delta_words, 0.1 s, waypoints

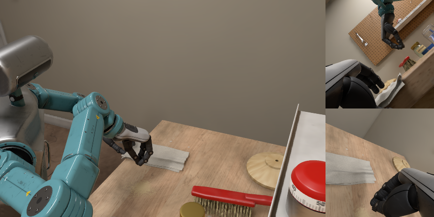R -98 555 713, -1 100 0, 95 1 31, 0, tips 14 47 123, 22 51 125, 6 51 124. L -158 640 894, 68 61 -40, -53 79 31, 42, tips 15 -18 124, 21 -75 125, 4 -75 125. Camera 642, -2 48 88, 100 5 0

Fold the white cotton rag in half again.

R down 1 away 1 tipright 1 open 1t506532481i497477488m499490495 L right 6 down 2 near 10 open 1t500500500i500500500m500500500
